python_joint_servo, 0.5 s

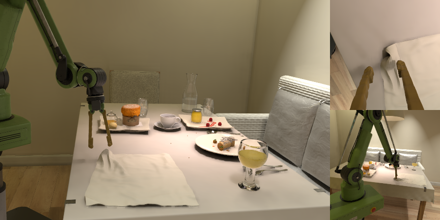R joints 79 25 149 -2 81 58, 147 -582 64, -2 -17 -99, 68 -72 11, 55. Torso joints 180. Camera -790 -1472 499, 82 53 -22, 55 -83 6
arm.servo_j([1.379, 0.433, 2.595, -0.033, 1.405, 1.017])
arm.gripper.move(0.055)
torso.move(0.180)

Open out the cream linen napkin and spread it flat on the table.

arm.servo_j([1.399, 0.532, 2.592, 0.010, 1.551, 1.218])
arm.gripper.move(0.058)
